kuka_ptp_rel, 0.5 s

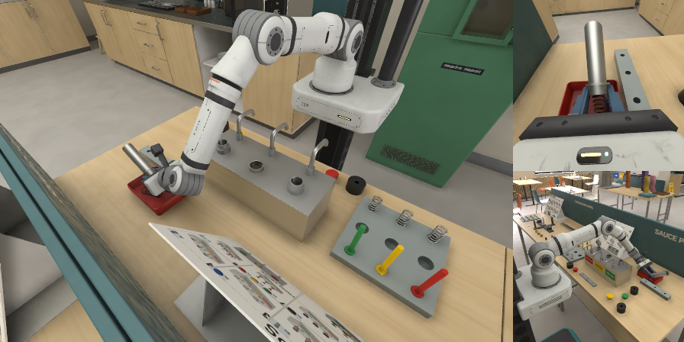R joints 5 73 68 -78 66 136, 720 -261 47, 3 -90 -44, -100 -3 1, 31. Torso joints 580. Base. Camera 903 322 556, -55 -46 -70, -63 78 -2

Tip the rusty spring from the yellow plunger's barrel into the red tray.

PTP_REL {A1 -0.01, A2 0.45, A3 -0.33, A4 -2.28, A5 2.19, A6 0.98}
GRIP(0.2)
